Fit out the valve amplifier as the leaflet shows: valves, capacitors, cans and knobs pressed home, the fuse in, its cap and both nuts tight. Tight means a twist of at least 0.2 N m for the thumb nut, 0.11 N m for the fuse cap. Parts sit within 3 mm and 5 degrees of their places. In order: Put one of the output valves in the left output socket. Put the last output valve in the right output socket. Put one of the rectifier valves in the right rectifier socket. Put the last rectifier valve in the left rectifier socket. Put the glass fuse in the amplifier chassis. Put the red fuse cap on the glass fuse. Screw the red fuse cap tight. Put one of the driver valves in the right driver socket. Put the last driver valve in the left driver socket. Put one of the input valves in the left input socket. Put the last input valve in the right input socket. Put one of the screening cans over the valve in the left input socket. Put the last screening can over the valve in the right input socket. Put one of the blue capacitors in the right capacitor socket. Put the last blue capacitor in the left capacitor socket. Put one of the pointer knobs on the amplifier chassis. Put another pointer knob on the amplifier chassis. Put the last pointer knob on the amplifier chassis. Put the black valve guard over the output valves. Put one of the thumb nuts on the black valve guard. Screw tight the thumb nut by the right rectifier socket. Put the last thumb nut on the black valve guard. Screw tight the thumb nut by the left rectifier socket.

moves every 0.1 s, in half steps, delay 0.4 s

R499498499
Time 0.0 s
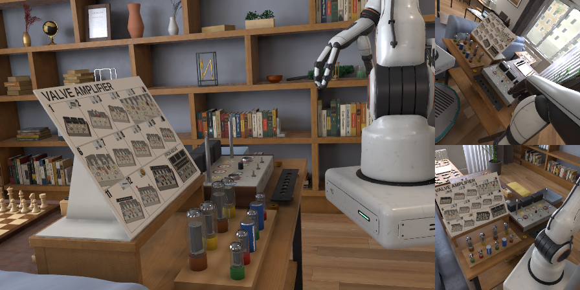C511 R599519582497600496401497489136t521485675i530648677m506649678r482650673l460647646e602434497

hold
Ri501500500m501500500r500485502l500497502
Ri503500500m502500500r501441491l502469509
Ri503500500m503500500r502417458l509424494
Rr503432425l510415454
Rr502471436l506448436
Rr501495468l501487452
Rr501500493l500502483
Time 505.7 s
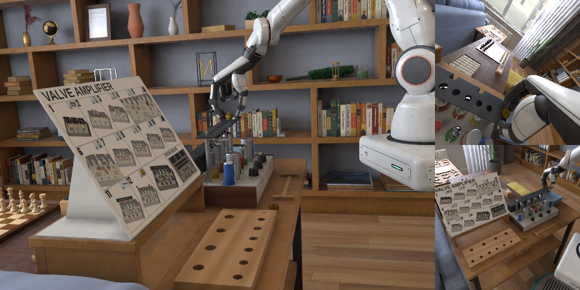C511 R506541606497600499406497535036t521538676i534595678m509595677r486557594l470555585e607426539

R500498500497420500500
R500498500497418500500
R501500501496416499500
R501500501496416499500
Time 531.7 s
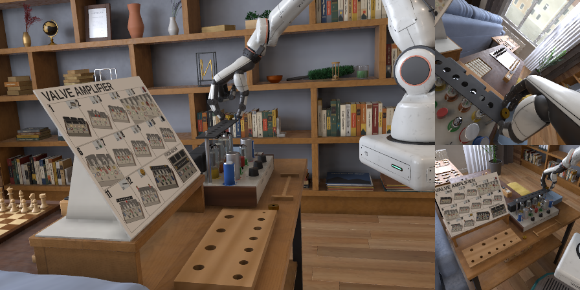C511 R507541606497600498401497512036t521538677i534595678m509596678r486557594l469555584e605427543

R501498501496416499500
R500498500497416497500
R500500500497430497500
R501500499496450496500
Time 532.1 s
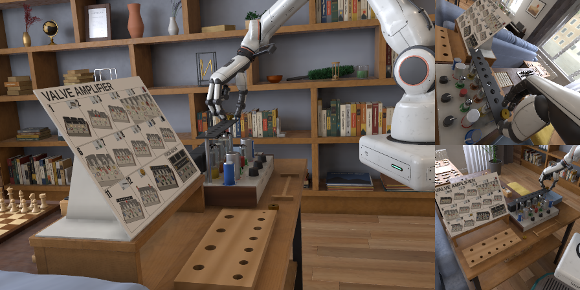C511 R508541605498600497411497455036t521538677i534595678m509596678r486557594l469555584e598434555

R501498499498470496500
R501498499498488496500
hold
hold
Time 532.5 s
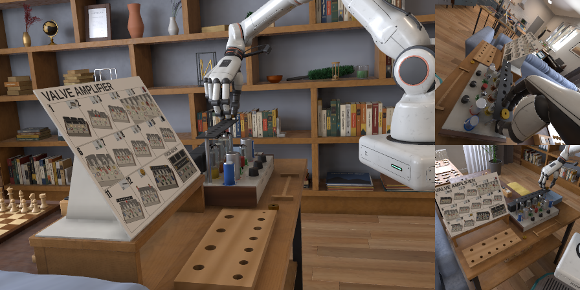C511 R509541605500600497452497412036t521538677i534595678m508596678r486557594l469555584e587446566

Rt500502500i500498500m500498500
Rt500505500i500495500m500495500
Rt500505500i500495500m500495500
Rt500505500i500494500m500494500
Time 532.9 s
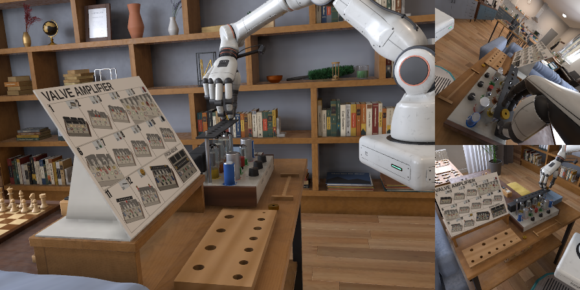C511 R510541605502600496465497406036t521538677i534595678m509596678r486557594l469555584e584451568

Rt500504500i500494500m500495500
Rt500504500i500494500m500494500
Rt500505500i500494500m500499500
Rt500502499i499498499m500498499
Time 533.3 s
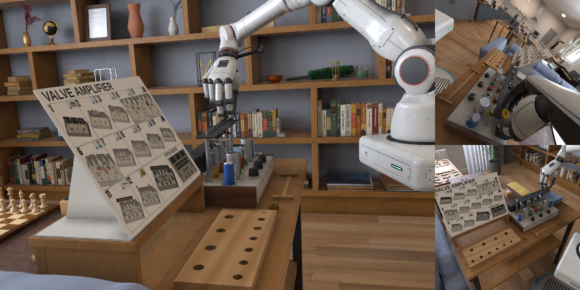C511 R510541605503600495465497407028t521542677i534591678m508591678r486557594l469555584e583451568

Rt501513496i498493498m500493497r500500498l501500498
Rt502524491i497488495m500488494r500500496l501501496
Rt503529489i497485494m499485493r500500496
Rt503528490r500500496l501501496
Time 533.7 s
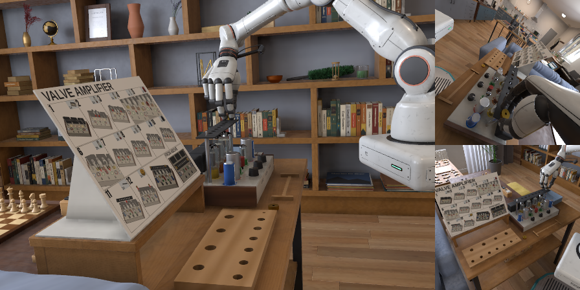C511 R509541605503600495465497407019t521545677i534585679m509587679r486557594l469555584e583451568

Rt503528490i498485495r500500496l501501497
Rm500486494r500501496l500501497
Ri497485495r500501496l500501497
hold
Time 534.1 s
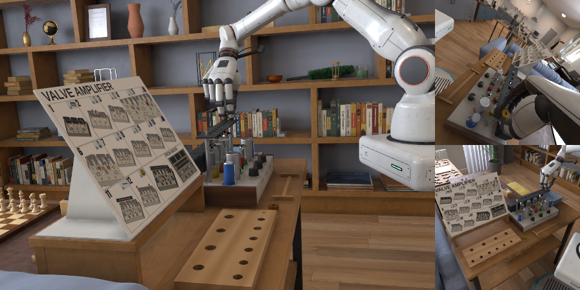C511 R510541605503600495465497407016t521548676i534585678m508586678r486557590l470556581e583451568

R503498497501510501500r500501496l500501497
R503498497501524501500
R503498500500540500500r499501497l500501497
R503498500500554500500
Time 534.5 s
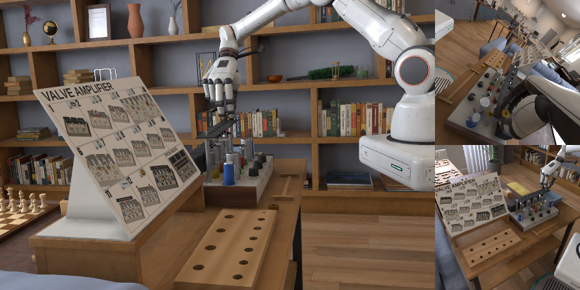C511 R510541605503600495465497407016t521548676i534584678m508586678r486558584l470558576e583451568

R503498500501560501500r499502498
R504498498503562503500
R503498500503564503500
R501498499503564503500
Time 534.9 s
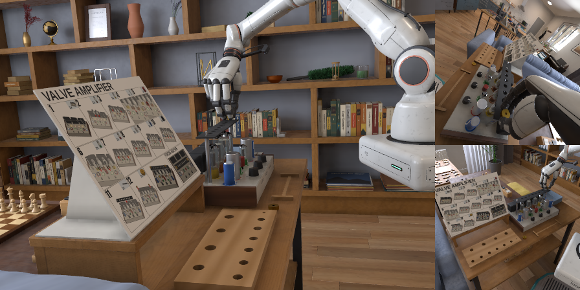C511 R509541605502600495444497417016t521548676i534584678m508585678r486559581l469559573e587447566

R503498500503562503500
R503498500503562503500
R503498500503560500500
R501498499503558500500
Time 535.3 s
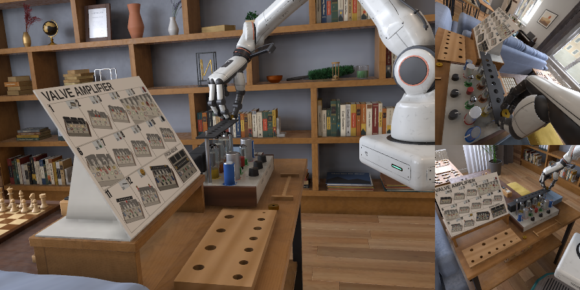C511 R508541605500600494412497453016t522548676i534584678m508585677r486560580l469559572e596437558

R501498499504552501500
R503498500504546501500
R503500500503540500500
R501500501501534499500
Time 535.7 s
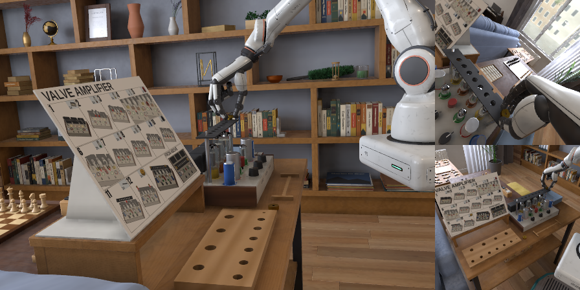C511 R507541606497600495400497498016t522548676i534585678m508585677r485560580l469559572e603430548

R501500501501530499500
R503500500503528500500
R503498500503524500500
R503498500501522499500
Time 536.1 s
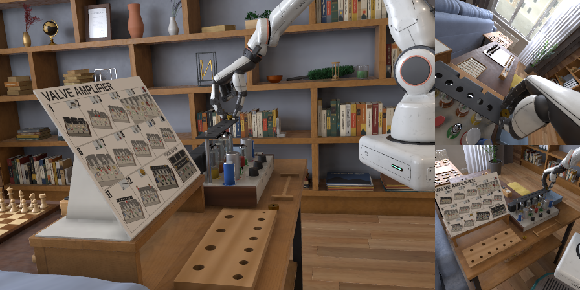C511 R506541606495600497405497532016t522548676i534585678m508585677r485560580l469559572e607426541

R501500501501520499500
R501500501501520499500
R501498501501520499500
R501498501501520499500
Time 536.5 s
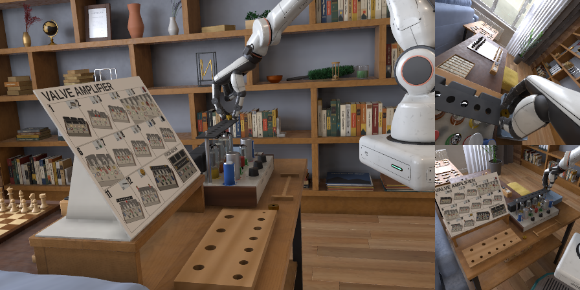C511 R506541607495600498414496551016t522548676i534585678m508585677r485560580l469559572e608425538

R503500500501522499500
R503500500501522499500
R503500503500524500500t501528490m500488495r500501499
R503500503499526499500
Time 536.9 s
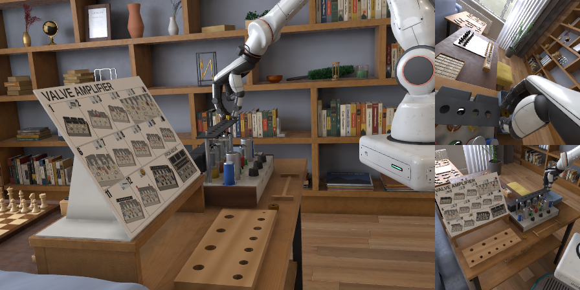C511 R506541607495600499423497564016t522548676i534584678m508585677r485560580l469559572e608425536

R503500500500532497500
R503500500501538499500
R503500500501546499500
R503500503501554499500
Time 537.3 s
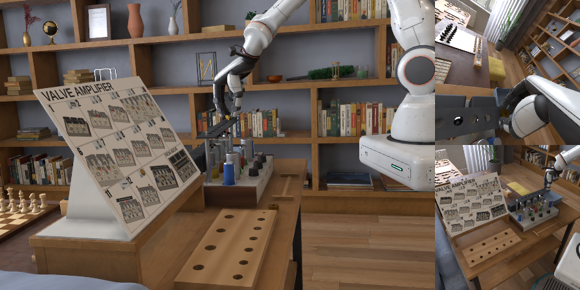C511 R506541607494600500434496575016t522548676i534584678m509585677r486560579l469559572e608425535

R503500503501560499500
R504500501500564497500
R503500500500564497500
R503500500500562497500
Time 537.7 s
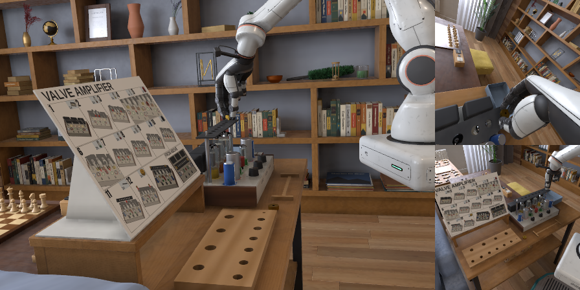C511 R506541608495600501463497593016t522548676i534584678m509585677r486561579l469559572e605425534

R504498501499562499500
R503500503499562499500
R503500503499562499500
R504498501499562499500
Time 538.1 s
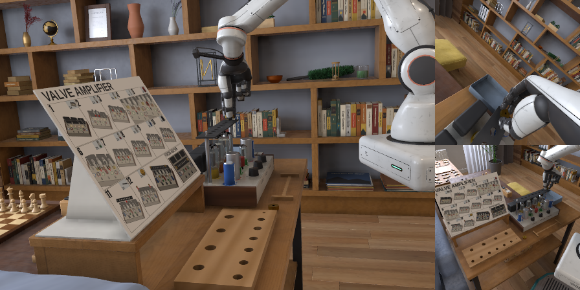C511 R506541609496600504504497600016t522547676i534584678m509585677r486561579l469559572e596429535

R504500501499564499500
R504500501497562497500
R504498501497562497500
R504500501499562499500
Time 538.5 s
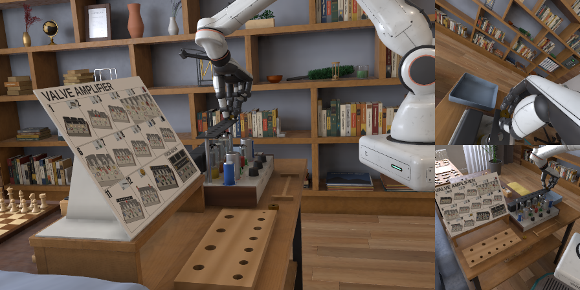C511 R507541610498600505555497583016t521547676i534583678m509584677r486561579l469559572e584435539

R504500501497562500500
R504498501497562500500
R504498501497552500500
R504498501497540500500
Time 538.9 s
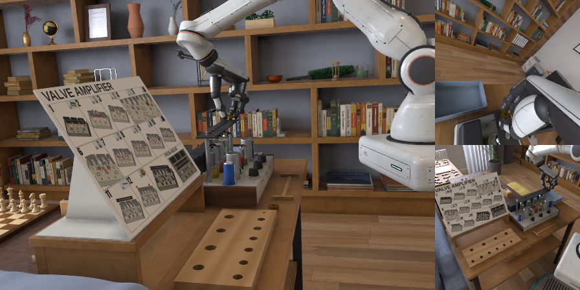C511 R509541610501600506588496548016t521547676i534583678m509584677r486561579l469559572e573446544

R506498500499524501500
hold
hold
Rt504527491i498489496m499490496
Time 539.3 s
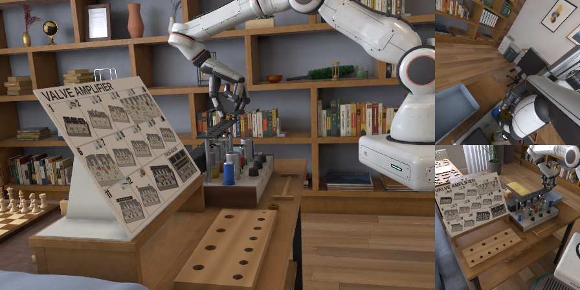C511 R510541610503600505600496507016t520547676i534583678m509585678r486561579l469559572e566456552

Rt502512496i499495498m500495498
Rt500499500i500501500m501500500
Rt500499500m500501500
Rt500499500i500502500m500502500
Ri500503500m500503500
Rt500498500i500504500m500504500
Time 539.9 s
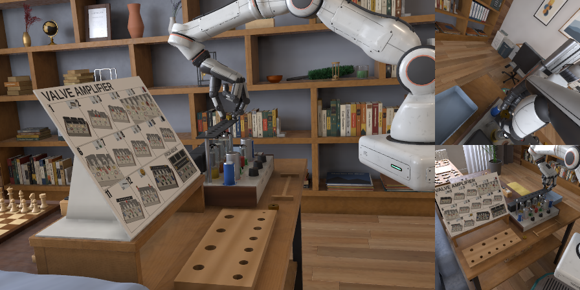C511 R510541610503600504600497500017t520546676i534583678m509585678r486561579l469559572e565459554

Rt501493499i500510500m500508500r500498506l501498505
Rt502493499r500498505l500498505
Rt502497500r500498510l501497508
Rl500499505
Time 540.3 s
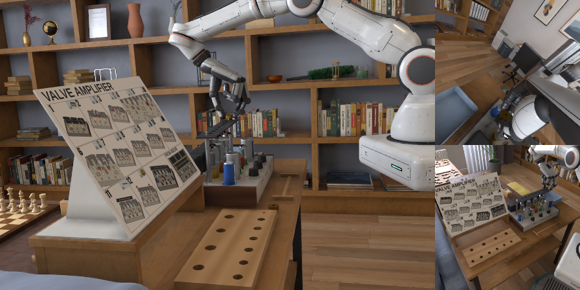C511 R510541610503600504600497500022t519542677i534585678m509587678r486561579l469559572e565459554

Rm500501500r500500505l500500504
R501498499t500501500r500500503l500500502
Rt500501500r500500503l501500502
Rr500499502l501500502
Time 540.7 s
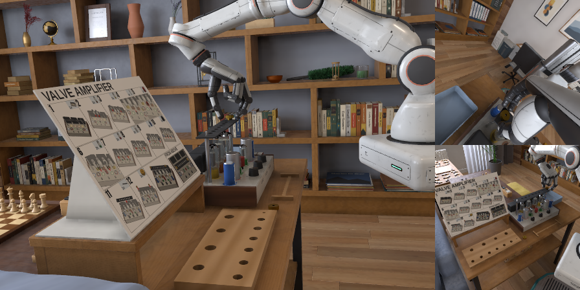C511 R510541610503600504600497501037t521536676i534595678m509594678r486558586l469557578e565459554

Rl501500502
R501498499500488500500r500499501l500499501
R501498499500470500500
R503496497500448500500
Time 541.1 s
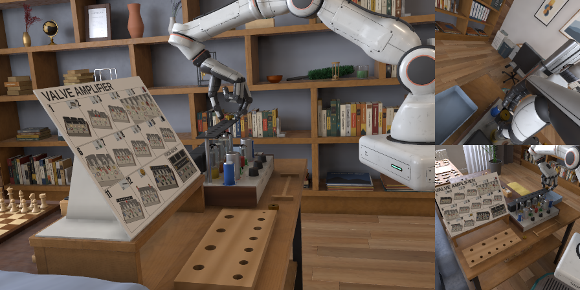C511 R510541610503600504600497501037t521537676i534595678m509595678r486558592l469556582e565459554

R504496498500428500500
R503496497500418500500
R503496497501416501500
R503496497501416501500
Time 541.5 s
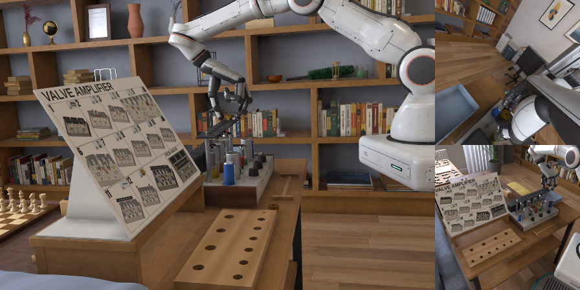C511 R510541610503600504599497511036t521538676i534595678m509595678r486557594l470555584e566457552

R503496497501418501500
R503496497501416501500
R504496498501418501500
R504498498503418503500
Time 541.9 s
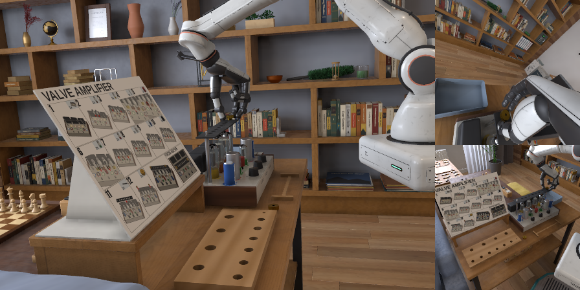C511 R508542611501600504576497565036t521538676i534595678m509595678r486557594l470555584e576443543

R504498498500416503500
R504498498500422503500
R504496501500430503500
R504498498500438503500
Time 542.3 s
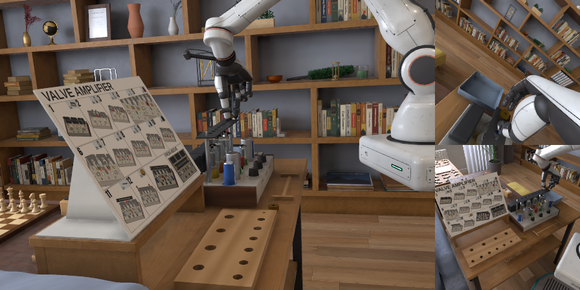C511 R507542610499600503522497598036t521538676i534595678m509595678r486557594l470555584e590432537

R503498500500448503500
R504498501500456503500
R503498503500462503500
R503498503500468503500
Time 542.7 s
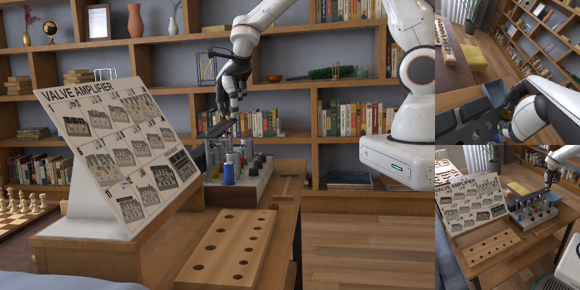C511 R506542609497600502469498595036t522538676i534595678m509595678r486557594l470555584e603426534

R501496501499472501500
R501496501499472501500
R501498501499472501500
R501500501499472501500
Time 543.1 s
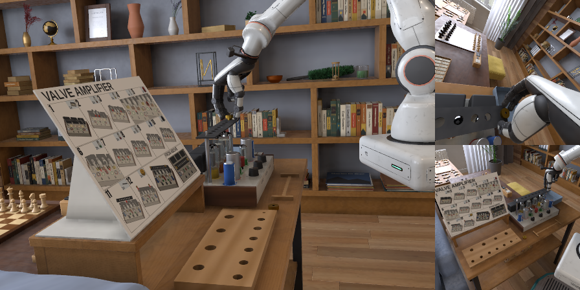C511 R506542607496600500432497573036t521538676i534595678m509595678r486557594l470555584e607425535

R501498501499470501500
R503498500499468501500
R500498500499462501500
R500498500499456501500
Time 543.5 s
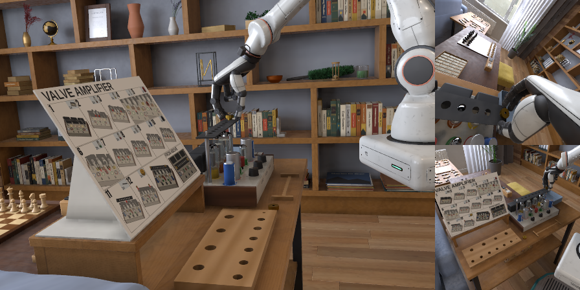C511 R506541607497600500418497557036t521538676i534595678m509595678r486557594l470555584e608425536

R500498500497450503500
R501498501497442503500
R500498500497432500500
R500498500497424500500
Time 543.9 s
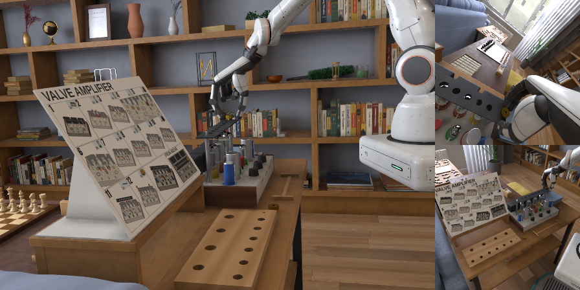C511 R506541606497600499406497534036t521538676i534595678m509595678r486557594l470555584e607426540

R501498501497420500500
R501498501496416499500
R501500501496416499500
R501500501497418497500
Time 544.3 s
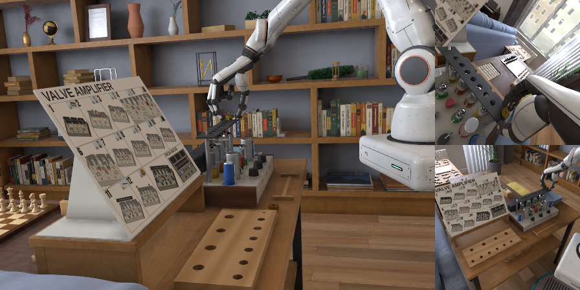C511 R507541606497600498400497497036t521538676i534595678m509595678r486557594l470555584e603429548

R501500499497426497500
R501500499497444497500
R501500499497462497500
R501498499
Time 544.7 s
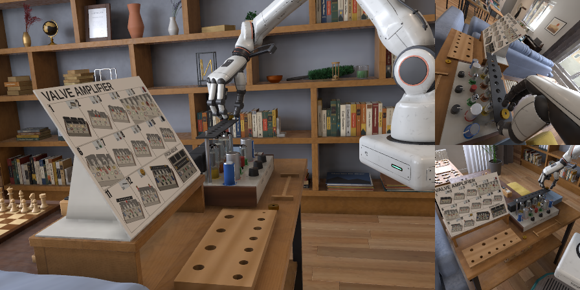C511 R508541605499600497421497438036t521538676i534595678m509595678r486557594l470555584e593439561

hold
hold
hold
hold
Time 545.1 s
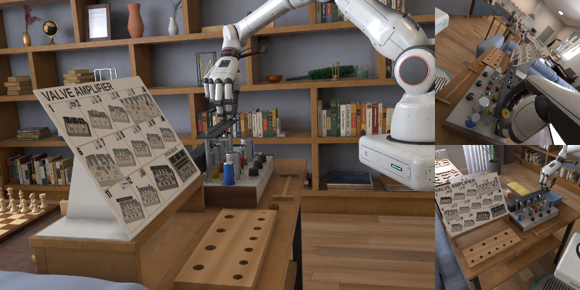C511 R510541606500600496463497407036t521538676i534595678m509595678r486557594l470555584e585449567

hold
hold
R501500499
hold
hold
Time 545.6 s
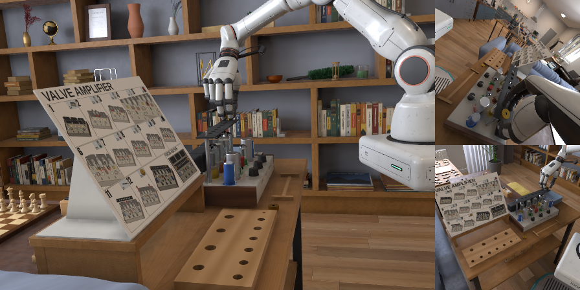C511 R510541606502600496464497407036t521538676i534595678m509595678r486557594l470555584e584450568

hold
Rt500504500i500497500m500495500
hold
Rt500504500i500496500m500495500
Rt500504500i500496500m500495500
Rm500495500
Rt500504500i500496500m500495500
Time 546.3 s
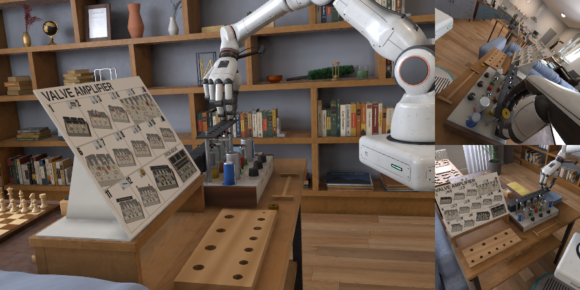C511 R510541606502600496464497407034t521539676i534594678m509594678r486557594l470555584e584451568

Rt500504500i500496500m500501500
Rt500504500i500496500
Rt500503499i500499500m500496499
Rt501512496i499495498m499490497r500501497l500501497
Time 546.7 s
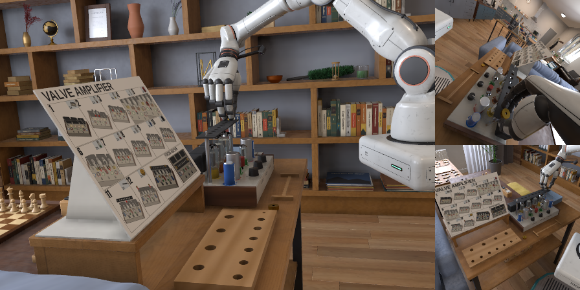C511 R510541606502600496464496407023t522544676i534589678m509588678r486557594l470555584e584451568

R503498497t501517494i498492497m499489496r500500496l501501496
Rt502519494i498491497m499489496r500500496
Rm500490496r500500496l501501496
R501496499500504500500r500500496
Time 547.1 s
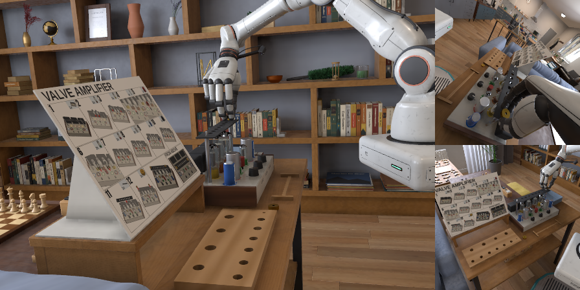C511 R510541606502600496464497407020t522546677i534587678m509589678r486557594l470555584e584451568

R501498499500518500500r500501496l500501497
R504498498500534500500r500501496l500501497
R504496498500550500500t501520493i499491497r500501496l500501497
R504496498501560501500t502523493i499489497m499488495r500501496l500501497
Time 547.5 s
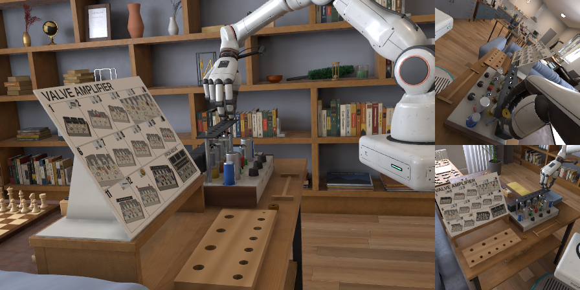C511 R510541605502600496464496407017t522548676i533586677m508586678r486557589l470556580e584451568

R504498498501564501500t502525491i498488496m499487494r500501497l500501497
R504498498501562501500t503527491i497487496m499486494r499501497
R501498499503562503500r499502498l500501499
R501498499504564501500
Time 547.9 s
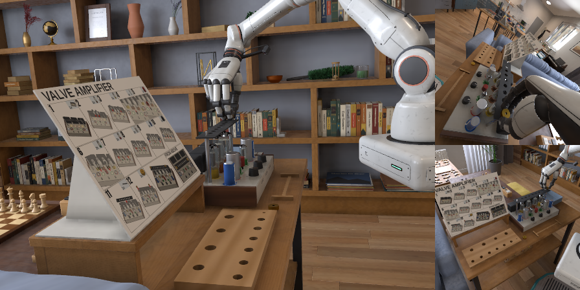C511 R509541605502600494443496418017t522548676i533586677m509586678r486558584l470558575e588445565

R501498499504562501500
R503498500503560503500
R503498500501558501500
R503498500503554500500
